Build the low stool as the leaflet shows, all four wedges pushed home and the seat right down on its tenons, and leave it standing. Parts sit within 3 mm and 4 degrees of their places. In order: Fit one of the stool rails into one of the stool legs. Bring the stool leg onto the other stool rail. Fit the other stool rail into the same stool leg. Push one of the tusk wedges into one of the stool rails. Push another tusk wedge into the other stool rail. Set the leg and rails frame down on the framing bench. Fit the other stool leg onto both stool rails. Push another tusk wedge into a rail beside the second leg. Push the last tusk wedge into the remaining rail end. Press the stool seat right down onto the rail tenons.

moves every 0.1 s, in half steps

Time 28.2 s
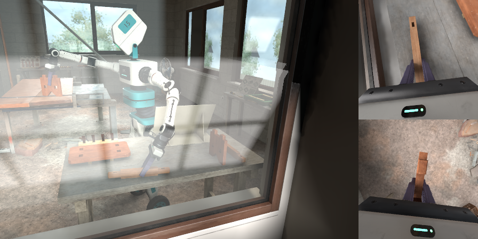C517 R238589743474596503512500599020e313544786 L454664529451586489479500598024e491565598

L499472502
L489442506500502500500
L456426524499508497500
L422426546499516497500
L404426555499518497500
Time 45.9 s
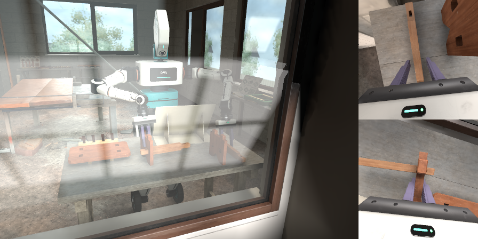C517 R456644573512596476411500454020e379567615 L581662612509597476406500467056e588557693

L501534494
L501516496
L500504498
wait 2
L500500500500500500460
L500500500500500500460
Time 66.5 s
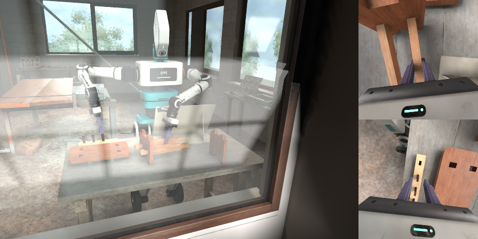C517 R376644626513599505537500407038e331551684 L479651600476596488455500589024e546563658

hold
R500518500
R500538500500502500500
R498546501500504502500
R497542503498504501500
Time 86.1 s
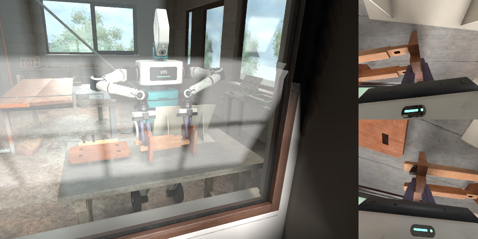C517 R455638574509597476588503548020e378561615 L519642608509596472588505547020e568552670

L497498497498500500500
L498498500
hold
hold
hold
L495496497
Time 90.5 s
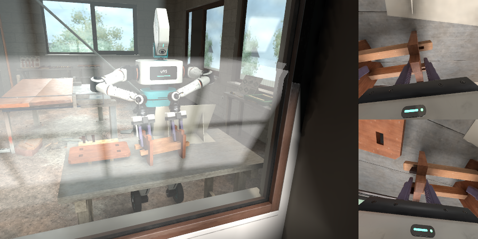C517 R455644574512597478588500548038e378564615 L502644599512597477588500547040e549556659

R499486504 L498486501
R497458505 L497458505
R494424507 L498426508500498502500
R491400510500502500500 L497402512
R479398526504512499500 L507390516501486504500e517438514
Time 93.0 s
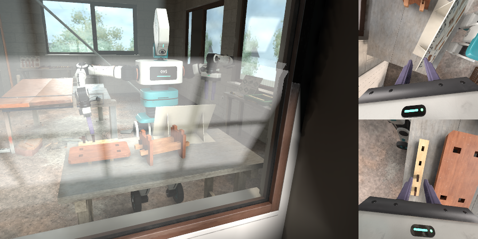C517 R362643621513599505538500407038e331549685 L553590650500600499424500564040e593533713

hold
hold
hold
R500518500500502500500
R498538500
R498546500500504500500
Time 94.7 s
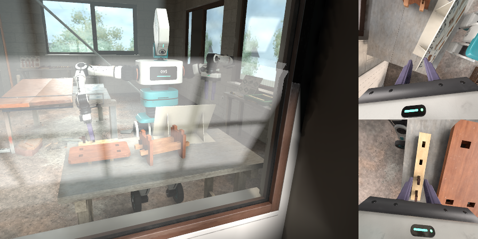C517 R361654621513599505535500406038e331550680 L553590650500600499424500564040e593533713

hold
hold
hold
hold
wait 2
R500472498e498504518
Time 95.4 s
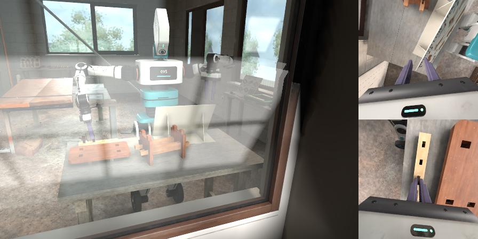C517 R361653621513599505535501406007e331550680 L553590650500600499424500564040e593533713

R509444496
R540432481500504502500
R574436464501512502500
R601448462501530502500
R618460468501546502500
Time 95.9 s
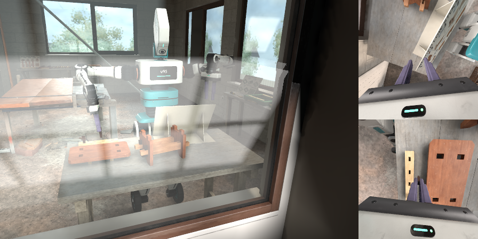C517 R379637614512599503519501402007e332551676 L553590650500600499424500564040e593533713

R627466475501554502500 L500500502
R629466477501560502500
R628466479501562502500
R628466479501562502500
R630466479500562502500
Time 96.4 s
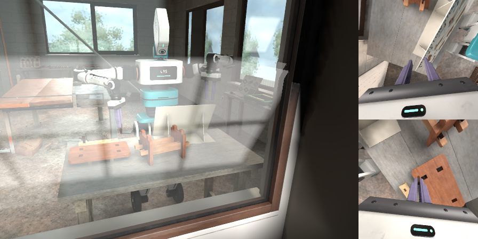C517 R414628608508600498464501407007e340555649 L552590650500600499424501564040e593533713

R631468477500564500500
R631468477498564500500e596498389
R632466480498564500500e608490398
R630466479499562498500e618488411
R630468479499562498500
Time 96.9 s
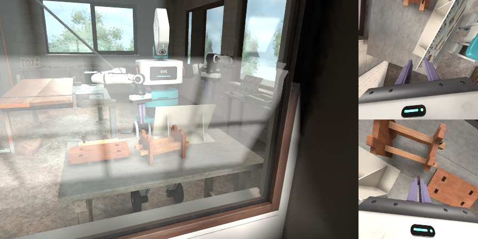C517 R449619602505600493418500442007e368554619 L552590650500600499424501564040e593533713

R628468479497562497500
R628468479495562495500
R628466481495562495500
R630466479495562495500e634474482
R632468480493564494500
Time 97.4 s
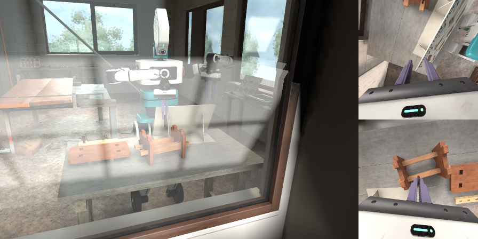C517 R484609597501599488400501498007e405550608 L552590650500600499424501564040e593533713

R632472480494566492500
R632484482492570492500
R627500485490576489500
R606534496488582489500e610510540
R577568506489582487500e580528533
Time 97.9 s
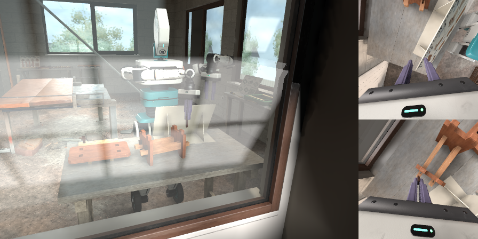C517 R516611595496598481424509564007e442548616 L553590650500600499424501564040e593533713

R538590511489572487500e539546517
R507598512491558488500e507552504
R485576501496536493500
R476544490499516496500
R480520491
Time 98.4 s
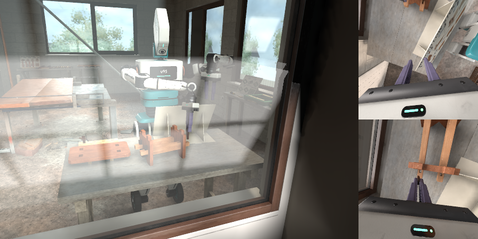C517 R516630596496597477453518587007e445558617 L552590650500600499424500564040e593533713

R487510495
hold
R497502497
hold
hold
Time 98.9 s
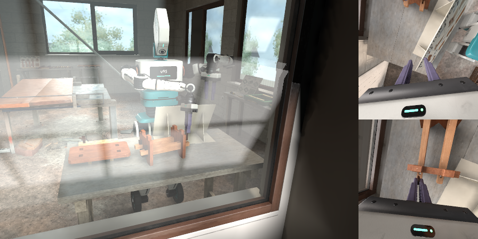C517 R515631595496597478453518586007e443559616 L552590650500600499424500564040e593533713

hold
R493504496
R485508492500500502500
R481510492
R485512492
R491512496
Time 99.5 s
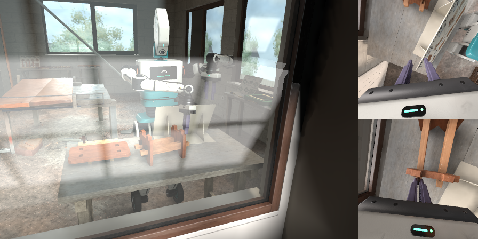C517 R512633594495597477453518586007e441560615 L552590650500600499424500564040e593533713

R496508499
R498506501
R497504503
R497504505502500500500
R497506503505500503500
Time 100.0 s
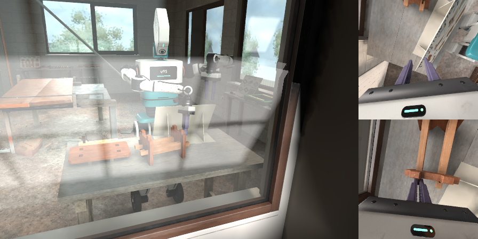C517 R511634594495597478453518586007e440561615 L552590650500600499424500564040e593533713

R503506497515500508500
R504510493520500511500
R503508495515500508500
hold
hold
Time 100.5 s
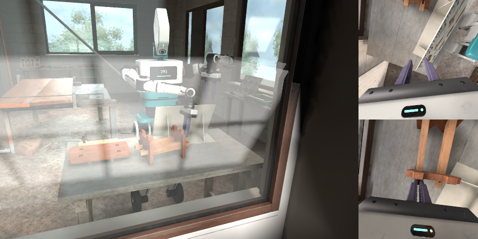C517 R511636593489599489452505588007e446562618 L553590650500600499424500564040e593533713

hold
R501510496506500501500
R502522492512500503500
R501528494
R500528498
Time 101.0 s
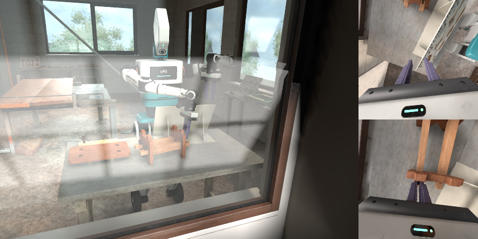C517 R511639592488599494452499588007e450564621 L553590650500600499424500564040e593533713

R500522498
R500518500
R500510500
hold
R500500500500500498500
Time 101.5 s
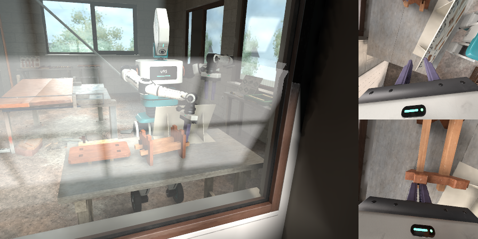C517 R511643592488599493452500588007e450566621 L552590650500600499424500564040e593533713

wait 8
R500502500
hold
hold
hold
hold
hold
R500502500
hold
hold
R500502500500500500531
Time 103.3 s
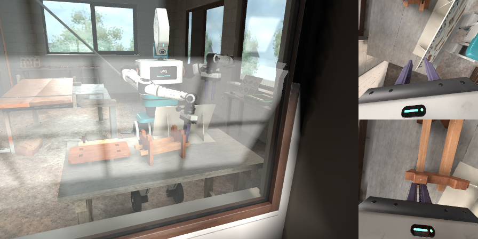C517 R511644592488599493452500588007e449567621 L552590650500600499424500564040e593533713

hold
hold
hold
hold
hold
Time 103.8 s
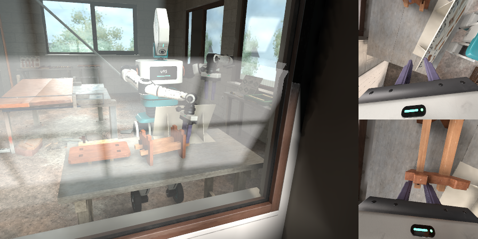C517 R511644592488599493452500588038e449567621 L552590650500600499424500564040e593533713

R502484500
R504458501
R509426496e509456498
R517398490e523440507
R498392483502488500500
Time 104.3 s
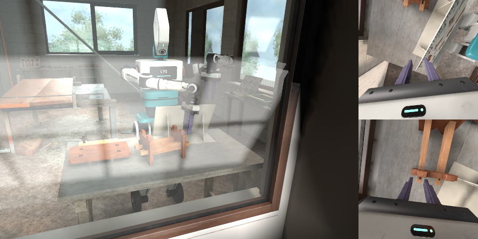C517 R513629591489599493452500588038e451558621 L552590650500600499424500564040e593533713

R456404479506468499500
R411432477508452500500
R381464482509442498500e365484445
R367490487509438498500e348496458
R363502490508436500500e352504475
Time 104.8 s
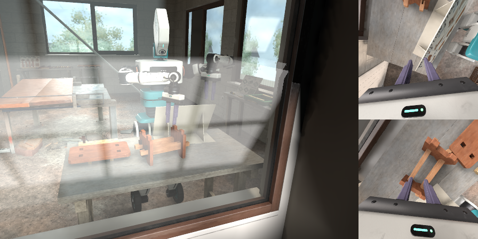C517 R486613585494600494415498553038e423551609 L552591650500600499424500564040e593533713

R363506490508436500500e358508491
R363506490508436500500e363508505
R364510494508436500500e366510518
R363512496507436497500e369510531
R364514501505434497500e375510542
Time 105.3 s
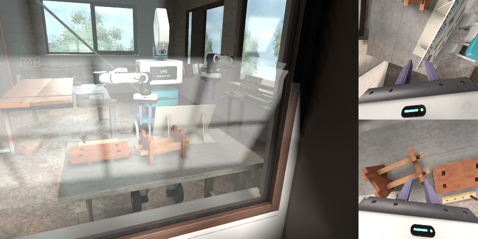C517 R450615582499600497400499495038e385553612 L552590650500600499424500564040e593533713

R366518509504434499500e380510554
R366522518504434499500e388510566
R367526524505434497500e392508575
R369530531503434497500e399504587
R374534538501434496500
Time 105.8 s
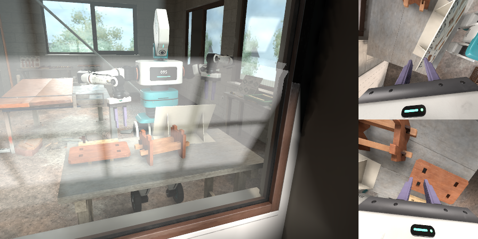C517 R414622588504600500422503437038e354555631 L552590650500600499424500564040e593533713

R377538543501434496500
R378540545501434496500
R380540548499434496500
R380538548497434495500
R380538548497434493500
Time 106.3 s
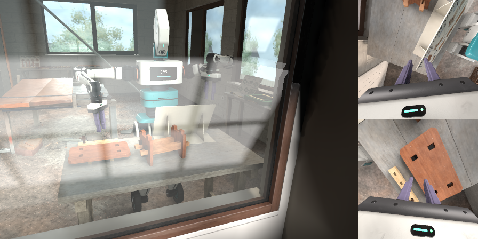C517 R381632601509600502473504404038e336554660 L552590650500600499424500564040e593533713

R381538552497434493500
R381538550497434495500
R386536547495436495500
R404532539495446495500e494496550
R430522529497460495500
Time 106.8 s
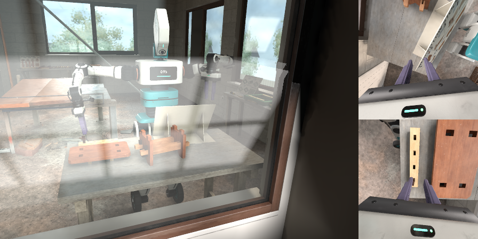C517 R352642614513599505528501404038e331550680 L552590650500600499424500565040e593533713

R457514517499474498500
R477508511500486500500
R489504504500494502500
R496502501
hold
R500500500500500500500
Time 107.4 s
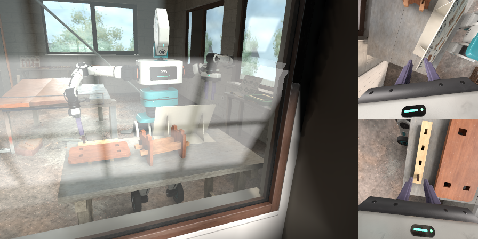C517 R347643616513599506537500407038e331550682 L552590650500600499424500564040e593533713

hold
hold
R502518500
R501538502500502500500
R500546502
R500542502500504500500
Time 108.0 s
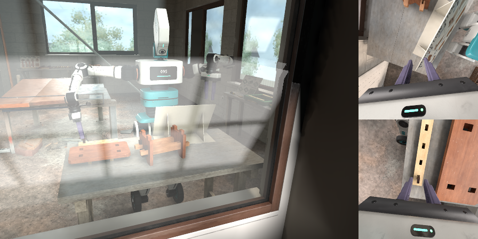C517 R347651616513599506536501407038e331550680 L552590650500600499424500564040e593533713

R500528500
R500514500
hold
hold
R500500500
hold
R500500500500500500462
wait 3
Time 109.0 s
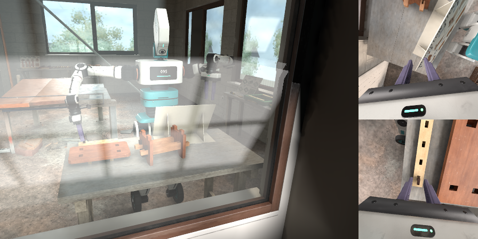C517 R347654616513599505535500406038e332550678 L552590650500600499424500564040e593533713

hold
hold
hold
hold
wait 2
R502474500
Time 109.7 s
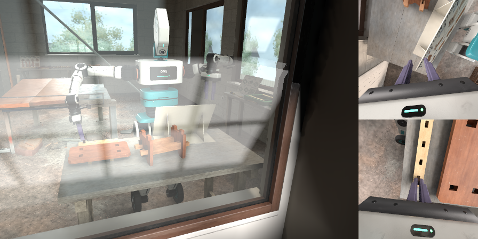C517 R347654616513599506535501406007e332550678 L552590650500600499424500564040e593533713

R507446497
R530428487500504500500e499500514
R557424475502510500500e499506496
R587436471505524505500e502506474
R610450479507542506500
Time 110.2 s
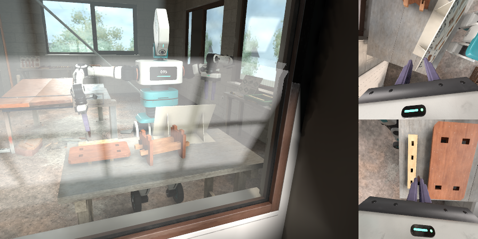C517 R362636611511599505522503402007e331550679 L552591650500600499424500564040e593533713

R623460486506552508500
R626464491506558508500
R627470493506562508500
R628472495506564508500
R628472495506564510500
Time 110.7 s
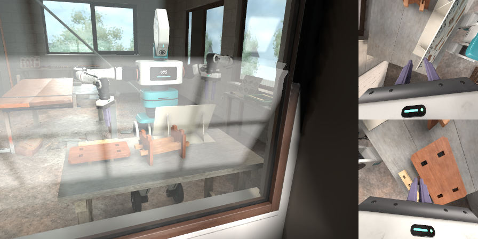C517 R396626609505600505466507406007e336553659 L552590650500600499424501564040e593533713

R627472495504564509500e556514386
R627474495504564509500e570508385
R627476493502566509500e586506387
R627474495502566511500e600504392
R627472495500564510500e611498403
